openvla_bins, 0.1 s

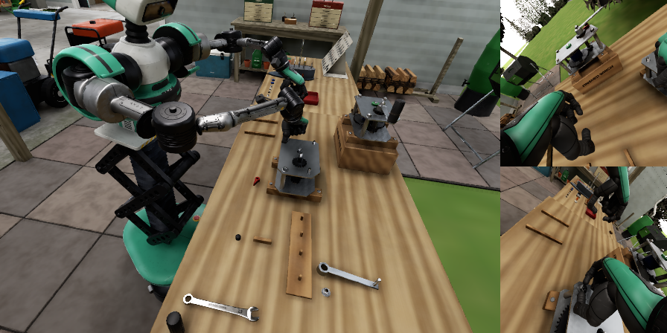R 136 -95 914, -5 78 62, 43 -55 72, 7, tips 19 31 107, 18 61 107, 6 44 71, -10 41 63, -21 40 57. L 173 -271 1038, -5 78 62, -99 -10 4, 16, tips 17 -25 106, 17 -68 107, 6 -43 74, -10 -40 66, -21 -39 60. Base. Camera 1447, 5 -78 -62

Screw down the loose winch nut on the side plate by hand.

128 128 128 128 128 128 33 127 128 128 129 128 128 128 128 128 128 128 128 128 128 128 128 128 128 128 128 128 43 128 128 128 128 128 128 128 128 128 128 128 128 128 128 128 128 128 128
